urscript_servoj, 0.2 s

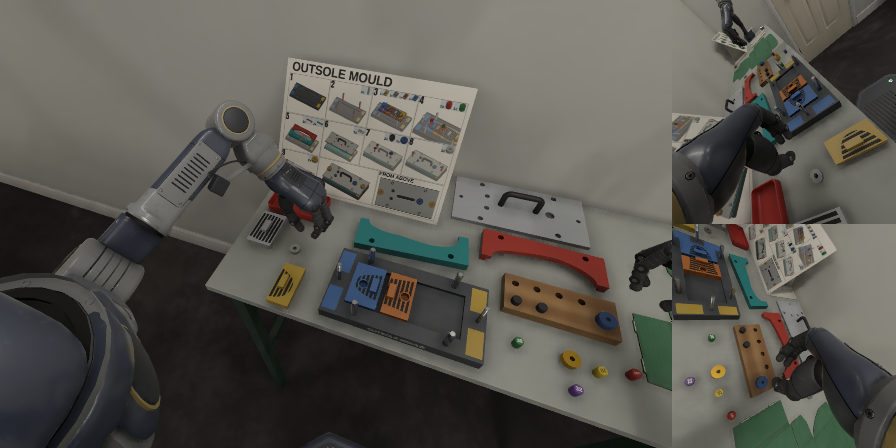R joints 67 60 -53 89 78 -92 -37, 489 -339 162, 0 0 -100, 70 71 0, 24, tips 15 27 124, 24 66 126, 6 66 125, -10 40 66, -21 39 59. L joints 54 57 -63 79 93 -94 -72, 475 220 95, 0 -9 -100, 0 100 -9, 18, tips 15 -30 124, 23 -63 126, 6 -63 125, -10 -40 66, -22 -39 59. Torso joints 569. Base. Camera 106 26 606, 60 22 -77, 34 -94 0
servoj([1.1659, 1.0393, -0.9199, 1.5452, 1.3568, -1.6046, -0.6495]) # right
rq_move(191) # right
set_thumb([0.015, 0.027, 0.124]) # right
set_index([0.024, 0.066, 0.126]) # right
set_middle([0.006, 0.066, 0.125]) # right
set_ring([-0.010, 0.040, 0.066]) # right
set_little([-0.021, 0.039, 0.059]) # right
servoj([0.9488, 1.0022, -1.1072, 1.3750, 1.6181, -1.6417, -1.2488]) # left
rq_move(208) # left
set_thumb([0.015, -0.030, 0.124]) # left
set_index([0.023, -0.063, 0.126]) # left
set_middle([0.006, -0.063, 0.125]) # left
set_ring([-0.010, -0.040, 0.066]) # left
set_little([-0.022, -0.039, 0.059]) # left
set_torso([0.569])
set_base([0.000, 0.000, 0.0000])

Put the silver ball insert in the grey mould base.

set_ring([-0.010, 0.040, 0.065]) # right
servoj([0.9725, 1.0474, -1.0911, 1.2356, 1.6261, -1.6908, -1.3859]) # left
set_thumb([0.015, -0.031, 0.124]) # left
set_middle([0.006, -0.063, 0.126]) # left
set_little([-0.021, -0.039, 0.059]) # left
set_base([0.000, 0.000, 0.0003])
